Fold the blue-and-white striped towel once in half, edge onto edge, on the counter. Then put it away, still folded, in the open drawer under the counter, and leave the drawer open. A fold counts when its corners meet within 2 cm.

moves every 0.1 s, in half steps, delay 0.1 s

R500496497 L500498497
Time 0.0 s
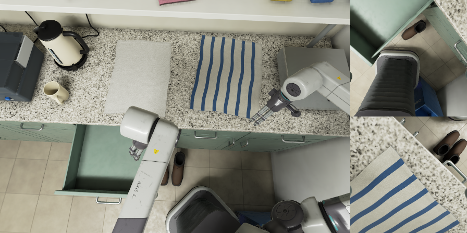C572 R595685316500600500425500434126t500425646i512574647m488574647e653611242 L478666280500600500575500566126t500575645i512426647m488426647e465605184

R500498497
R501500499500494500500
R503504500500486500500 L500496494
R504510504500478503500e513528518
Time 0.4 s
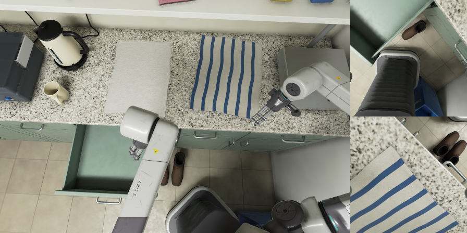C572 R595685316500600500429500430126t500425646i512574647m488574647e653612242 L478666280500600500575500566126t500575645i512426647m488426647e465605184

R504514510500468503500e519540524
R504520513500460503500e519546529
R502526516500452503500e518552534
R498530517500444503500e516560538
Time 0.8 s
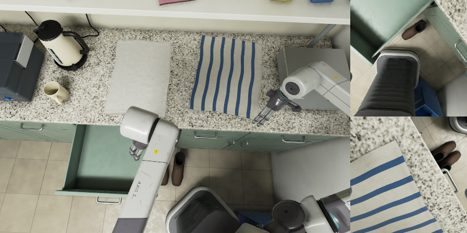C572 R596691319498600499453498412126t500425646i512574647m488574647e658622247 L478666280500600500575500566126t500575645i512426647m488426647e465605184

R495534520500438503500e512566542
R489538520501434504500e509574545
R481542523501428504500e502576549
R475542523503424503500e494576552
